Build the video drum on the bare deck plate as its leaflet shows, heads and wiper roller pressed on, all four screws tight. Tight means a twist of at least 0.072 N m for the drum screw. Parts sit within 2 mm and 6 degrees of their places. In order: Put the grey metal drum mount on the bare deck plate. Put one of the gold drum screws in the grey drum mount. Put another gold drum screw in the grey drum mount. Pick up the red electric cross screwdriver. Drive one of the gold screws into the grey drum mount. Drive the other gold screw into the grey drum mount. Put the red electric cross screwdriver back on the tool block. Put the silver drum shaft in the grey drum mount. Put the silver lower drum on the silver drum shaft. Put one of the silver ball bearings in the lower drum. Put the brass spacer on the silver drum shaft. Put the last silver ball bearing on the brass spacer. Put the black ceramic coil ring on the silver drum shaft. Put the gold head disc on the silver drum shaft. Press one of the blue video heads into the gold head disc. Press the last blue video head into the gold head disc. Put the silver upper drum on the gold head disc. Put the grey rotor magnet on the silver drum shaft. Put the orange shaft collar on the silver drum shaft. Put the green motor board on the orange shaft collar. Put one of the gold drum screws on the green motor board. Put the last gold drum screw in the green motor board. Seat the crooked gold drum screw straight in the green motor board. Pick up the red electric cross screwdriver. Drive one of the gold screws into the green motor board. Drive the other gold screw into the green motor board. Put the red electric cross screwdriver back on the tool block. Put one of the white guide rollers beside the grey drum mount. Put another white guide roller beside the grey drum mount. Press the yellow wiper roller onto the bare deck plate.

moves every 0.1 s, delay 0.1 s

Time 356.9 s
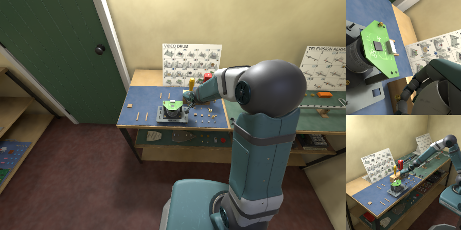C552 R530653391522597513455498590000t517538606i519552607m507544567e544539299 E510553

R512501497496512507500
R512501497497513507500
R512501498497513508500
R512502497497514508500
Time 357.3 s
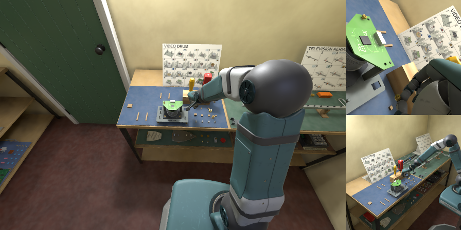C552 R534654390512599505473499596000t517538606i519552607m507544567e545539299 E510553

R512502497498514508500
R511502497498514508500
R511502497499514508500
R512502497499514508500
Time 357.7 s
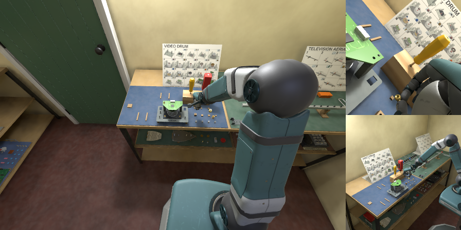C552 R538655388500600501494499600000t517538606i519552607m507544567e547538298 E510553

R511502496499514508500
R511502496500514508500
R511502496501514508500
R511502497501514508500
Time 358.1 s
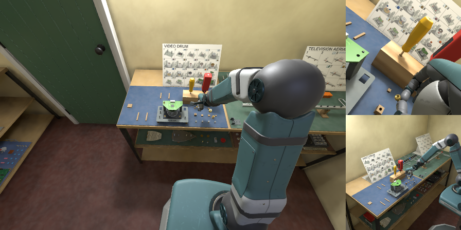C552 R542655386488599502515500599000t517538606i519552607m507544567e549538298 E510553

R511502496501514508500
R511502496502513508500
R511502496502513508500
R511502496503513508500
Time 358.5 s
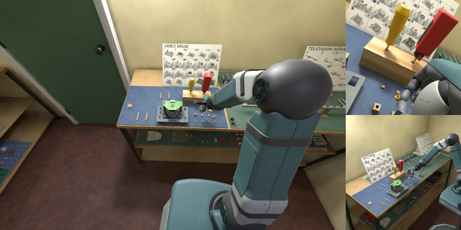C552 R546656385476597508534501594000t517538606i519552607m507544567e551538297 E510553

R511503496503513508500
R510503495503512508500
R511503495503512507500
R511503495504511507500
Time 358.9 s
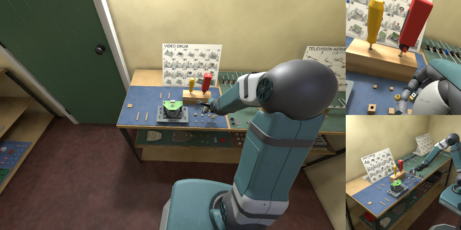C552 R550657383467593518551502586000t517538606i519552607m507544567e552537297 E510553

R510503495505511507500
R510503495505511507500
R511504495505510507500
R511504495505510506500
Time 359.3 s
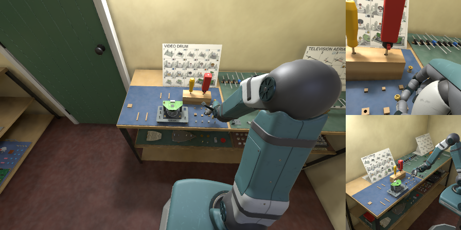C552 R554658382461587530564502577000t517538606i519552607m507544567e554538297 E510553

R511504495505509506500
R511504495505509506500
R511504495505509506500
R511504495506509506500
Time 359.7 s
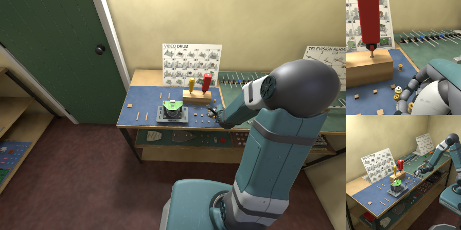C552 R558660380458581542573503568000t517538606i519552607m507544567e556539299 E510553

R511505494506508506500
R511506495506508505500
R512506494506508505500m500500501
R513506494507508505500i500498499
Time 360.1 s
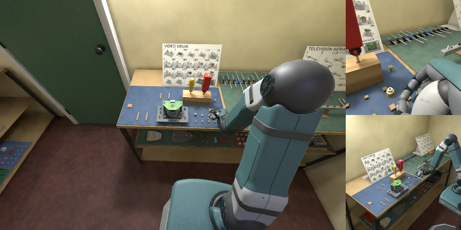C552 R563662378458573554581503559000t517539606i519551607m507544567e558541303 E510553

R512507494507507505500t500502499m499500500
R512507495507507505500t501503499i501497499m500500499
R513508494506507504500m500500498
R513510493506507504500t501504498i501497498m500500497
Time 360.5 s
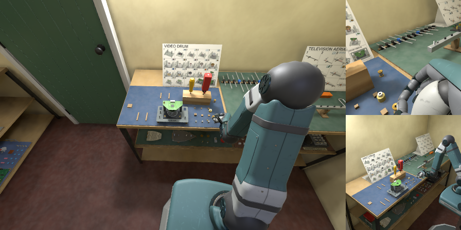C552 R568664376459564565586504550000t518539606i520551607m507544567e562546309 E510553

R513512494506506504500t500501499i500498499
R512513496505505503500m500500501
R509513497504504502500
R506513497503503501500m500500502
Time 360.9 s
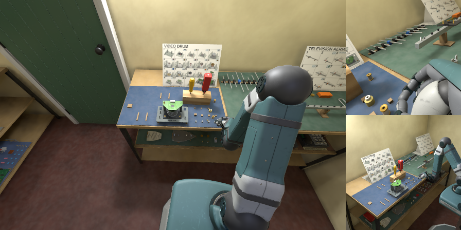C552 R573669374462557573590504544000t518539606i520550607m506544566e566553316 E510553

R503512498m500500502
R501511499
R500508500i500499499
R500505500500500500500
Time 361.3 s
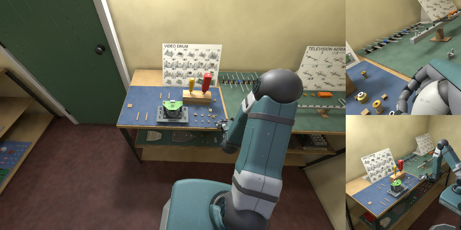C552 R573674374462556574590504543000t518539606i519550607m506544568e568558320 E510553

hold
Ri500499500
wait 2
R500493500
R500486500t500502500
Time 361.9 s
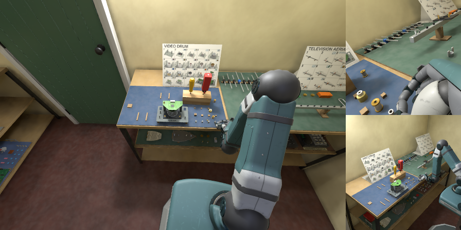C552 R573674374462556574590504543000t518539606i519551608m507544568e567557320 E510553

R499486500498499500500t500495507i498506507m500500502
R498490500495499499500t500480516i496524516m500499503
R497493500494498499500t498469516i495537516m500500505
R497495500493497499500t499473510i497531508m500500505
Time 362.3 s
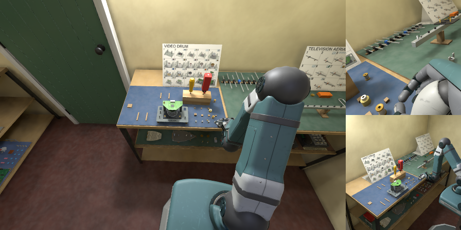C552 R573669374462559571590505544013t517527618i516567621m507543570e565551313 E510553

R497497500493497498500t499482504i500517502
R497497500493497498500t499491501i501506500
R497497500493497499500
R497498500493497499500t499498500
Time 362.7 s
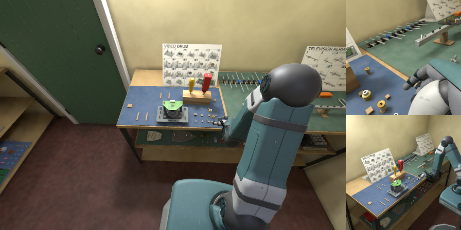C552 R571668373460567563588508547049t516503624i515591625m507543574e563546308 E510553

R497498500492496498500
R497498500492496498500
R497498500493496498500
R497498501493496498500
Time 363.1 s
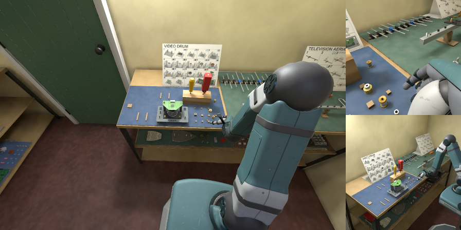C552 R570668373459574553586511550050t515502624i515591625m507543574e562543304 E510553

R497499501493496498500
R497499500493495498500
R497498500493495497500
R497498500493495497500
